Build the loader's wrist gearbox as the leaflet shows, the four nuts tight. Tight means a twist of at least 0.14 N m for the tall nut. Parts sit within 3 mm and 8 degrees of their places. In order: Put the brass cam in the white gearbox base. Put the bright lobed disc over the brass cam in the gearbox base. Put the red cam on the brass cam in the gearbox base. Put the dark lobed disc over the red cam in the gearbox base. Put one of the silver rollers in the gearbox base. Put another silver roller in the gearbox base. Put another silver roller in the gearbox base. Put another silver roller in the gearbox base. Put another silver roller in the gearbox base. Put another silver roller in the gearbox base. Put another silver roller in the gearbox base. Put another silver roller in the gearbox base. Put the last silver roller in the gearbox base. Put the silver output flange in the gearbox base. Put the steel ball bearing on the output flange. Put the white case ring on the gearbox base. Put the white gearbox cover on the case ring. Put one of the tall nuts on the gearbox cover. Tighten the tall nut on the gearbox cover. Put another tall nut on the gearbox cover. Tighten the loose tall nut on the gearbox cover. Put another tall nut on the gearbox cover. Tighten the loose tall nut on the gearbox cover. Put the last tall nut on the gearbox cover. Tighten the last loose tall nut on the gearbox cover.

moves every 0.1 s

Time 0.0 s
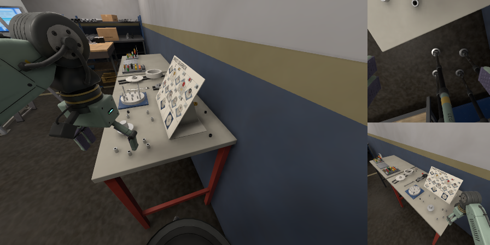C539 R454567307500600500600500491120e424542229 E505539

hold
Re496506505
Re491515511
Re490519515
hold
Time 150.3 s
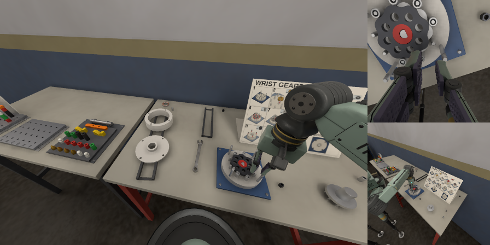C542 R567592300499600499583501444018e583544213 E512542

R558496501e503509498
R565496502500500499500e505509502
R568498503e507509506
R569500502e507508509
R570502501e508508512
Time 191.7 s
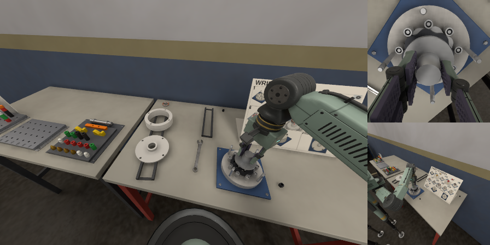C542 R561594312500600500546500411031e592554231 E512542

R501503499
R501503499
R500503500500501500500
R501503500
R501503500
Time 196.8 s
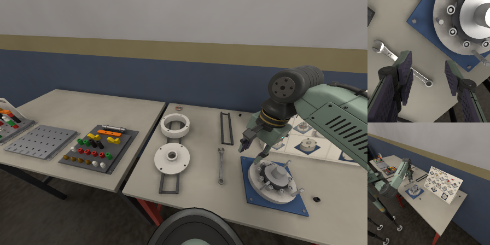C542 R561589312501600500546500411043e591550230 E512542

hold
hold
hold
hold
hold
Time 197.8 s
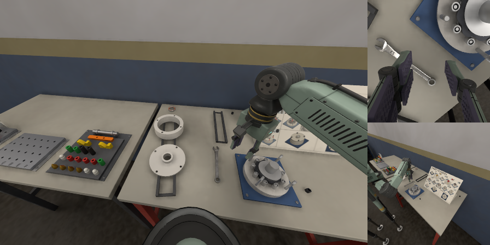C542 R552590318500600500555500417043e590551239 E506542

E431500
hold
hold
hold
hold
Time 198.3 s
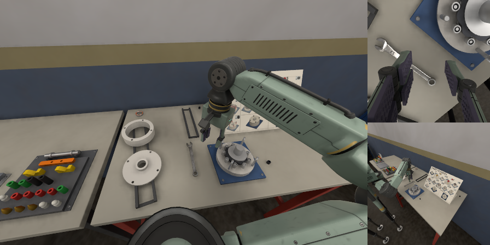C542 R530590327500600500573500432043e586551260 E492542

hold
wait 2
R500495500500500500519
R498491501
R493490506
R485493513
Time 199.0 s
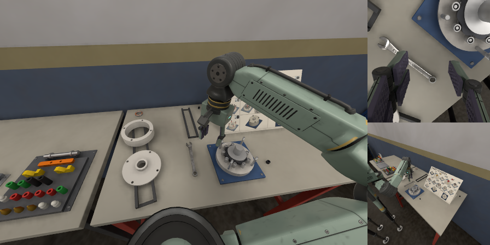C542 R528587328500600500574500432056e585549262 E492542

R472495524
R460496533
R452500539e473482554
R449504542e468484555
R448504543e464490556
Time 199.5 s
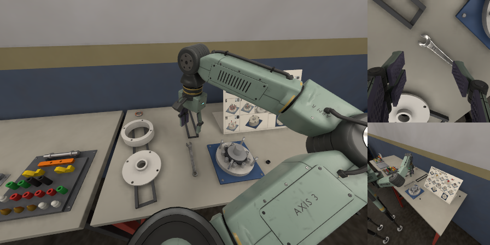C542 R508586344501600500574499432062e573541285 E492542

R448502543e464506559
R448501542e460510557
R446502543e454506552
R447502543e451500543
R448501542e448500538
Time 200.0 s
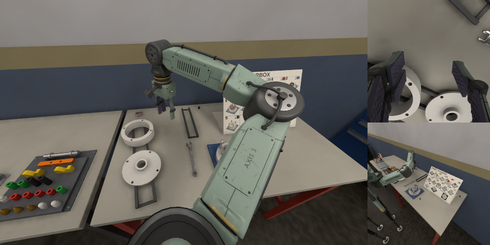C542 R481587366501600499574499432062e551543313 E492542

R446500543e444502536
R447500543e441504532
R450507542e441508527
R451516543e439514524
R450528544e435521522
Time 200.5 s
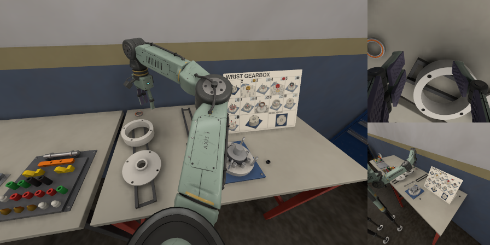C542 R454589388500600499574499432062e520546329 E492542

R448537542e431526518
R455538535e436524510
R461534530e439521503
R477522520
R489512510
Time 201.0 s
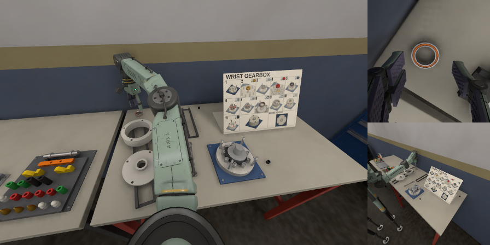C542 R433605404500600499574499432062e487557334 E492542

R498503505
R500501502
hold
hold
R500507499
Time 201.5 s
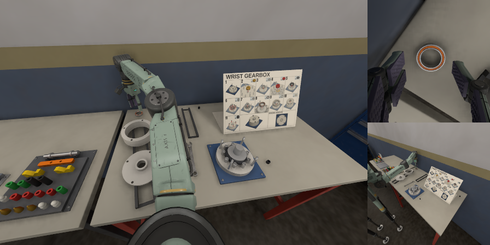C542 R432606405500600500574500432062e486558334 E492542

R501514498
R501519497
R501517498
R500515498
R501511499
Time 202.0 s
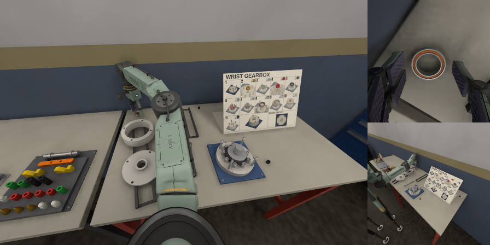C542 R433614404500600500574500432062e490561335 E492542

R500507499
R500504500
hold
hold
hold
R500500499500500500474
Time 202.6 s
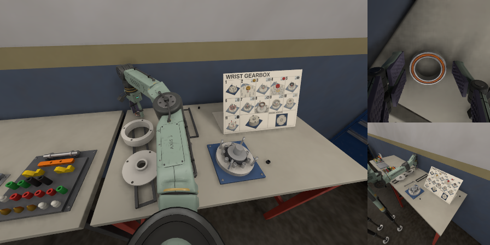C542 R433616404500600500574500432062e491562335 E492542

hold
R500500500
hold
hold
hold
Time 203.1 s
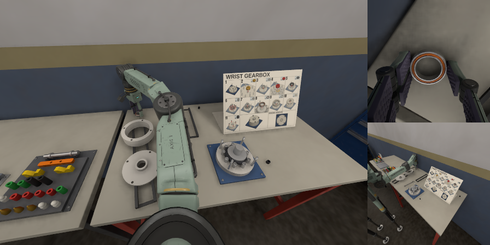C542 R433616404500600500574500432046e491562335 E492542

hold
R500498500
R500495500
R502486498
R507476494
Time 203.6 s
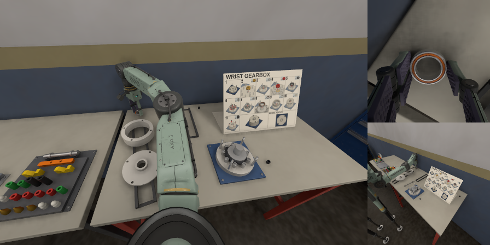C542 R433613403500600501574500432046e492561335 E492542

R520465488e528477496
R534459481e544471494
R547458474e559470489
R553465467e565474484
R557473463e568478478
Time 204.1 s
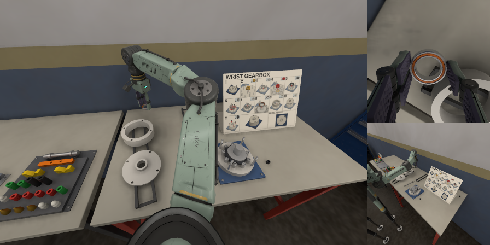C542 R454594391500600502574501432046e516548330 E492542

R558480460e566482473
R557490459e562487470
R556497459
R557500461
R559501462
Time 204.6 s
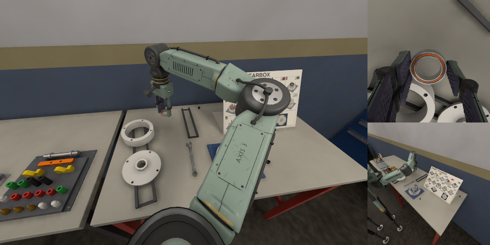C542 R483590370500600502574501432046e549542314 E492542

R560501463e550501456
R560500464e546501452
R560500463e543504449
R558500462e539507448
R558501463e535510446
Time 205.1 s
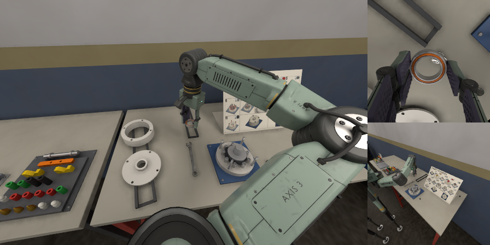C542 R514590351500600501574501432046e573544289 E492542

R558500464e530512446
R558501465e526514445
R558501464e522515443
R556501465e517516445
R557501464e510507441
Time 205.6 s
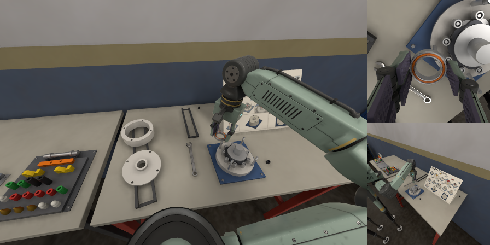C542 R543591333500600501574501432046e586551259 E492542

R548500469e502496447
R539500475e500498458
R525500484e500502476
R513500492e500502489
hold
